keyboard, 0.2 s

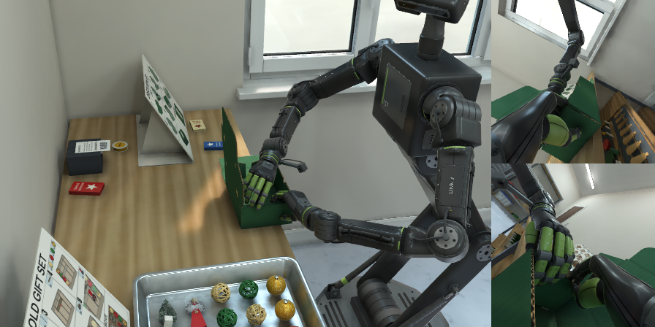R 52 915 1326, -38 72 -58, -1 -63 -78, 0, tips 12 51 119, 25 62 126, 4 66 127, -12 52 121, -27 54 109. L 132 946 1331, -53 72 44, 10 57 -81, 14, tips 15 -35 125, 20 -68 125, 4 -61 125, -12 -69 121, -28 -74 109. Base. Camera 1791, 1 51 86, 100 -2 0

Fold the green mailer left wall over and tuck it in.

R> r2 thumb -4 -13 6 index 3 15 4 middle 0 11 3 ring 0 2 0 little 0 3 0 L> x14
